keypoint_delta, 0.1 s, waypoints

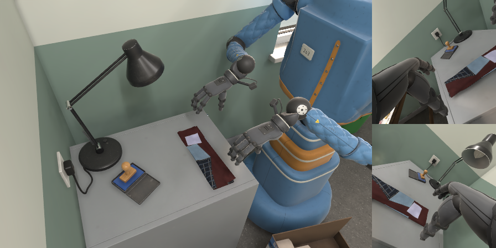R 97 685 800, -24 97 -10, -89 -26 -37, 96, tips 16 -11 123, 29 102 124, 6 105 124, -18 104 121. L 207 686 571, -24 96 -11, 88 26 39, 96, tips 16 10 123, 29 -102 124, 6 -105 125, -18 -105 121. Camera 824, 0 69 72, 100 -1 0

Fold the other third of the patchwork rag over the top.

R520476509497499499503501505t500499500i500503499m500500500r500500500 L524476498496499498504501502t500501500i500498500m500500500r500500500
